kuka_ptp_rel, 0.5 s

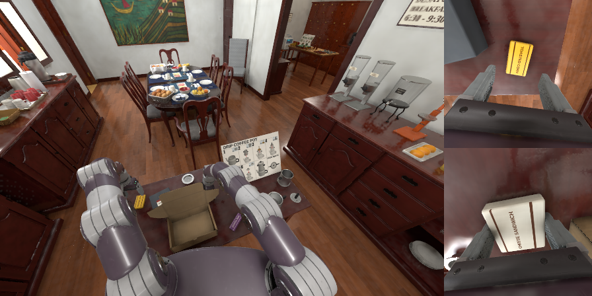R joints -28 80 9 49 12 41 -90, 510 87 19, -5 13 -99, -94 -33 0, 84. L joints 37 63 13 61 0 42 -29, 468 501 101, 0 0 -100, -14 99 0, 77. Torso joints 755. Base. Camera 26 2 885, 72 -1 -69, -2 -100 0

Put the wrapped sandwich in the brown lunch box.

R: PTP_REL {A1 -0.15, A2 -10.21, A3 1.66, A4 7.38, A5 -0.27, A6 1.12, A7 0.51}
R: GRIP(76.5)
